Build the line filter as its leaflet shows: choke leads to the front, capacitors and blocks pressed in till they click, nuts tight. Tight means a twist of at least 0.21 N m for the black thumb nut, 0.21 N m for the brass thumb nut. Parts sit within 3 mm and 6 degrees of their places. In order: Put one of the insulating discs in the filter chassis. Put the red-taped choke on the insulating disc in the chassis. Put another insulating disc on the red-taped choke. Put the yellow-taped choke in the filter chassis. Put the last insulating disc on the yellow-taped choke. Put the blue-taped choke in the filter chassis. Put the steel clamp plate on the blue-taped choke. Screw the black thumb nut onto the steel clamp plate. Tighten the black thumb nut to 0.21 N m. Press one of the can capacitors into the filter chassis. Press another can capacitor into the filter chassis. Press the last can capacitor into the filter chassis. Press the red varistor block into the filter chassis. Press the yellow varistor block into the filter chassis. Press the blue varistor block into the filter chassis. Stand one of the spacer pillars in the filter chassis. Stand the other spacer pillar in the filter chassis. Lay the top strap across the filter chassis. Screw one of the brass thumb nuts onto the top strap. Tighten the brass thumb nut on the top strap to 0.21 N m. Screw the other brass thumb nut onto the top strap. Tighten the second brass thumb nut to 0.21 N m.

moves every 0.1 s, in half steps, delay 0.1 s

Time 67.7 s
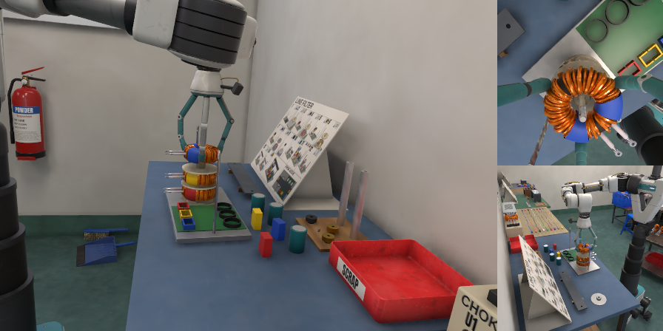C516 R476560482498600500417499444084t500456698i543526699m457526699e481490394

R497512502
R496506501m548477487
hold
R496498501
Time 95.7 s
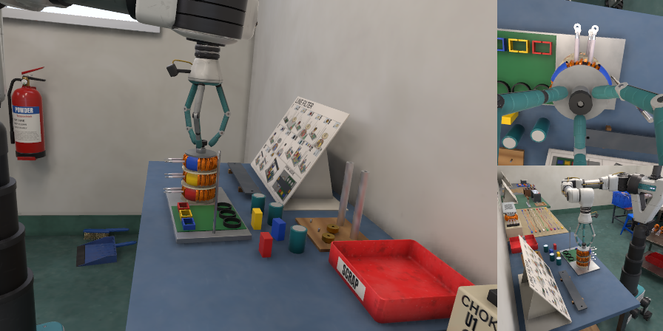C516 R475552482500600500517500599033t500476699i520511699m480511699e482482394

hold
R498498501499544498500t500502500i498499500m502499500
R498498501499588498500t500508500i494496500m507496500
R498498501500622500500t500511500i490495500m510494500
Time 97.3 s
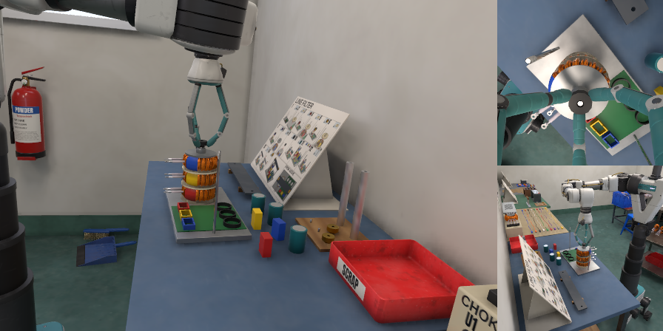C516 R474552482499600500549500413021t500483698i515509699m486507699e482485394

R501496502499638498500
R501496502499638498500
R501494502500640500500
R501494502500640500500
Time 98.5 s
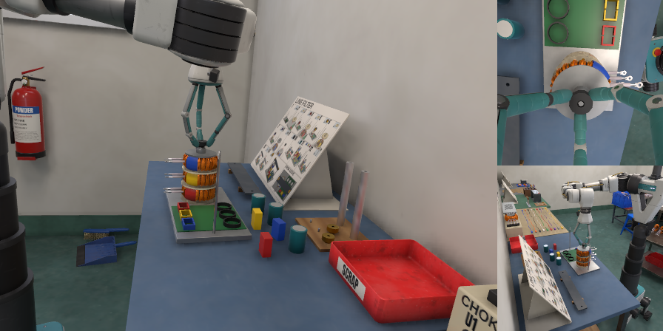C516 R475552483500600501402500520021t500483698i516509699m486508699e481489394

R496494498500640500500
R496494498500638500500
R496494498498632501500e499506498
R494494499498594501500
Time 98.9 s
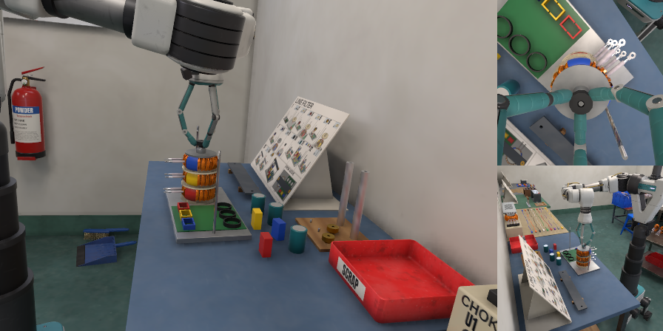C516 R475552482500600501455500589021t500483698i516509699m486508699e481491394

R494494499500552500500
hold
hold
hold
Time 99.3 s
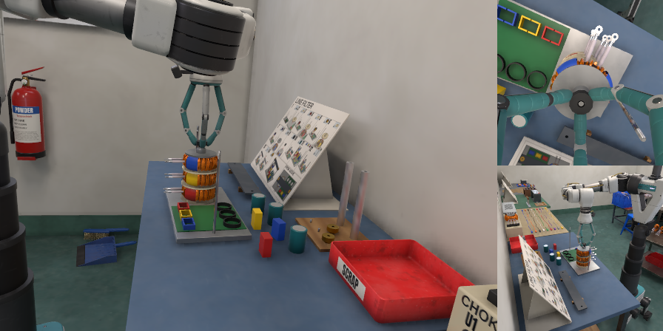C516 R475552482500600501485500599021t500483698i516509699m486508699e481492394

hold
R496496501t500507498i489493496m510495496
R496498501497496499500t500501500i500500501m500500501
R496496501499476498500t500499500i501500500m499500500
R496496501500450500500t500498500i501500500m499501500
R496498501500414500500i502500499m499501499
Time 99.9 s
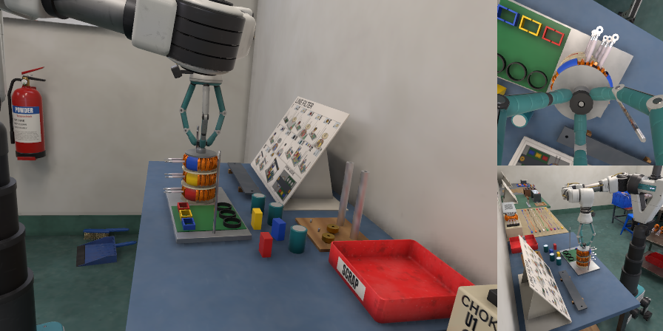C516 R475552482501600500482500598024t500482699i517510700m484509700e481492395

R497498499500386500500t500498500i502501500m499502500
R497498499500366500500i502501500
R498498501500360500500m500501500
R498498501500358500500t500499500m498501500
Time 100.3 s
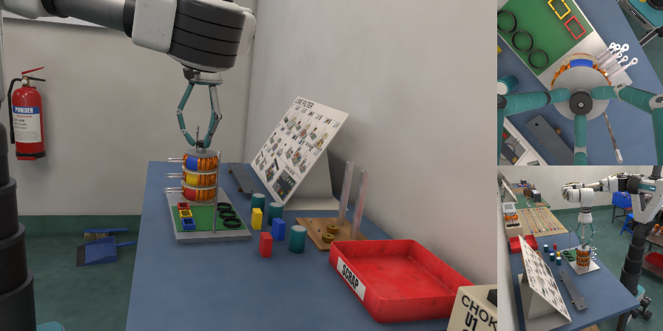C516 R475552482500600501432500573029t500480699i519511699m483511699e481491394

R498498501500356500500t500498500
R497496499500356500500e501484494
R497496499502356499500i501501500m499500500
R497498499502356499500t500499501
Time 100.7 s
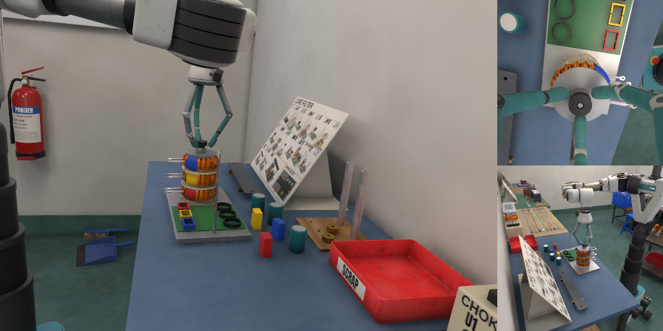C516 R475552482499600501400499500032t500478699i519511699m481512699e481489394

R496500501500356500500
R497498502499356498500
R497498502499358498500
R497498502502358499500
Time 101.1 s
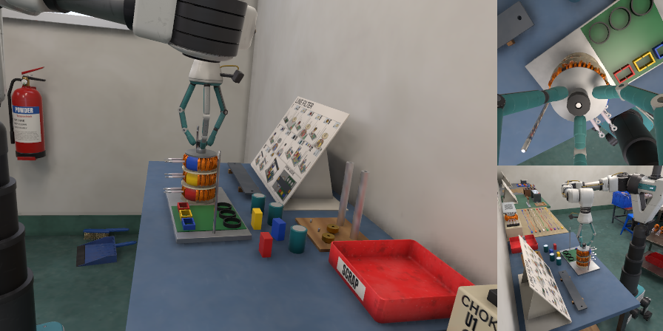C516 R475552482499600500432500426033t500477700i520512699m480511699e482487394

R497498502500356500500
R497496502500356500500
R497496502500356500500
R496498501500356500500e501488494
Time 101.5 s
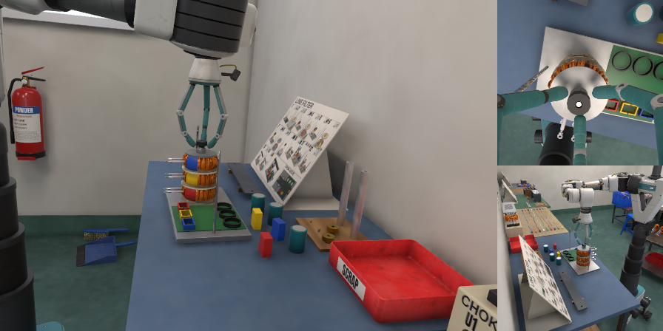C516 R475552482499600500497500400033t500477700i520512699m480511699e482486394

R496498501500356500500
R496498501500356500500
R496498501500356500500
R497498499500358500500
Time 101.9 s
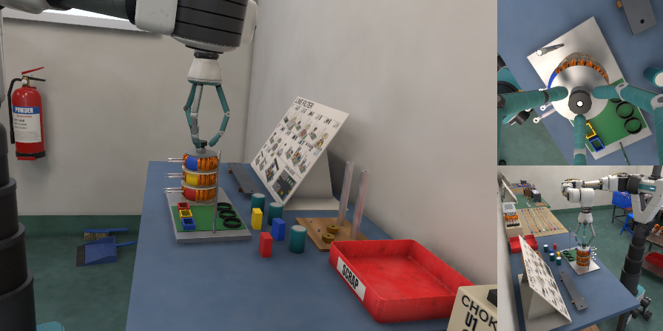C516 R475552482500600500579500438033t500477700i520512699m480511699e482484394

R498496501500358500500
R498496501500356500500
R498496501500356500500
R497498499500356500500e499490496
